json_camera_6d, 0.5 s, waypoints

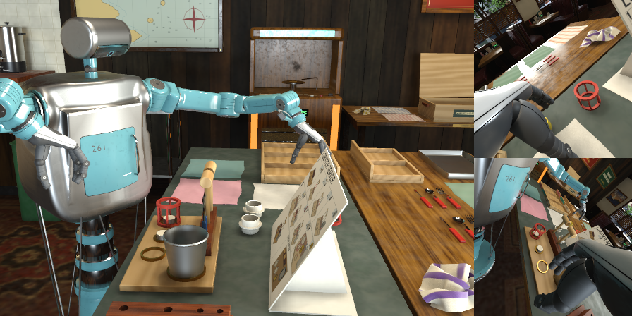R -400 50 1008, -1 96 28, 76 -18 63, 50, tips 16 14 125, 21 80 126, 4 79 125. L 245 15 1506, -12 99 9, -97 -14 22, 95, tips 15 8 124, 21 -101 125, 4 -102 125. Base. Camera 601, 1 -96 -28
{"right": {"position": [-0.400, 0.050, 1.008], "rotation": [-0.652, -0.216, 0.727, 0.758, -0.176, 0.628], "gripper": 0.050, "thumb": [0.016, 0.014, 0.125], "index": [0.021, 0.080, 0.126], "middle": [0.004, 0.079, 0.125]}, "left": {"position": [0.245, 0.015, 1.506], "rotation": [-0.228, 0.061, -0.972, -0.966, -0.142, 0.217], "gripper": 0.095, "thumb": [0.015, 0.008, 0.124], "index": [0.021, -0.101, 0.125], "middle": [0.004, -0.102, 0.125]}, "base": [0.000, 0.000, 0.000]}

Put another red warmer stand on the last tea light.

{"right": {"position": [-0.400, 0.049, 1.008], "rotation": [-0.655, -0.214, 0.725, 0.756, -0.182, 0.629], "gripper": 0.050, "thumb": [0.016, 0.014, 0.125], "index": [0.022, 0.079, 0.126], "middle": [0.004, 0.079, 0.125]}, "left": {"position": [0.270, 0.021, 1.434], "rotation": [-0.338, 0.192, -0.921, -0.939, -0.130, 0.318], "gripper": 0.094, "thumb": [0.015, 0.007, 0.124], "index": [0.021, -0.101, 0.125], "middle": [0.004, -0.101, 0.125]}, "base": [0.000, 0.000, 0.000]}
